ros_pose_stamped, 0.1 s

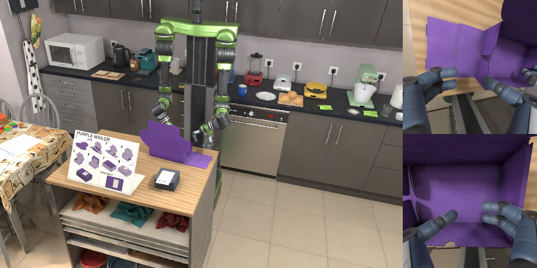R 510 -49 70, 21 3 -98, 0 -100 -3, 40, tips 0 -29 130, 12 28 131, -12 28 131. L 512 180 109, 15 -33 -93, 0 -94 34, 40, tips 0 29 129, 12 -28 131, -12 -28 130. Base. Camera 2192 637 1249, -82 -22 -52, -28 96 4
right_pose: {position: {x: 0.5104, y: -0.0492, z: 0.0698}, orientation: {x: -0.994, y: 0.000, z: -0.105, w: 0.014}}
right_gripper: {position: 0.0396}
right_thumb: {thumb_x: 0.0000, thumb_y: -0.0288, thumb_z: 0.1295}
right_index: {index_x: 0.0115, index_y: 0.0277, index_z: 0.1307}
right_middle: {middle_x: -0.0115, middle_y: 0.0282, middle_z: 0.1307}
left_pose: {position: {x: 0.5121, y: 0.1803, z: 0.1087}, orientation: {x: 0.982, y: 0.015, z: 0.075, w: 0.171}}
left_gripper: {position: 0.0396}
left_thumb: {thumb_x: 0.0000, thumb_y: 0.0288, thumb_z: 0.1294}
left_index: {index_x: 0.0115, index_y: -0.0278, index_z: 0.1306}
left_middle: {middle_x: -0.0115, middle_y: -0.0279, middle_z: 0.1304}
base: {forward: 0.0000, left: 0.0000, turn_left: 0.000}

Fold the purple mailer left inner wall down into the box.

right_pose: {position: {x: 0.5102, y: -0.0485, z: 0.0695}, orientation: {x: -0.994, y: -0.001, z: -0.106, w: 0.014}}
right_gripper: {position: 0.0400}
right_thumb: {thumb_x: 0.0000, thumb_y: -0.0287, thumb_z: 0.1296}
right_index: {index_x: 0.0115, index_y: 0.0283, index_z: 0.1308}
right_middle: {middle_x: -0.0115, middle_y: 0.0289, middle_z: 0.1307}
left_pose: {position: {x: 0.5191, y: 0.2361, z: 0.0801}, orientation: {x: 0.994, y: 0.018, z: 0.032, w: 0.105}}
left_gripper: {position: 0.0399}
left_thumb: {thumb_x: 0.0000, thumb_y: 0.0285, thumb_z: 0.1293}
left_index: {index_x: 0.0115, index_y: -0.0273, index_z: 0.1303}
left_middle: {middle_x: -0.0115, middle_y: -0.0280, middle_z: 0.1303}
base: {forward: 0.0000, left: -0.0001, turn_left: 0.000}
